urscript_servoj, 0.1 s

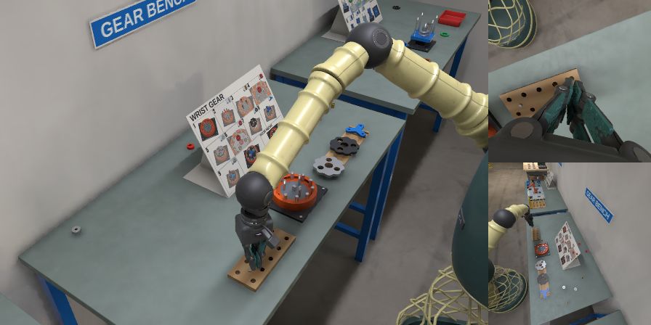R joints 125 -3 53 85 -46 -62 -59, 721 220 98, 0 0 -100, 84 55 0, 3. Torso joints 555. Base. Camera 569 972 1019, 18 -76 -62, -97 -22 -1
servoj([2.1757, -0.0545, 0.9253, 1.4757, -0.8049, -1.0858, -1.0242])
rq_move(247)
set_torso([0.555])
set_base([0.000, 0.000, 0.0000])

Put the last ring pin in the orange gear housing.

servoj([2.2069, 0.0022, 0.9162, 1.5287, -0.8014, -1.0881, -1.0440])
rq_move(255)
set_base([0.000, 0.000, 0.0006])
